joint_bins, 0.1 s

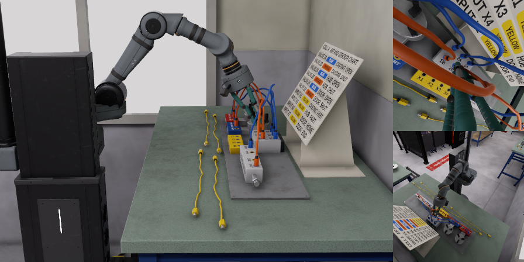R joints 54 37 27 89 -14 42 -99, 136 -649 968, -4 -46 -89, -1 -89 46, 18. Torso joints 684. Base. Camera -1540 -414 1444, 96 -1 -29, -1 -100 -1

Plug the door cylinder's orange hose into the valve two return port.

128 129 128 130 130 125 127 0 128 128 128 128
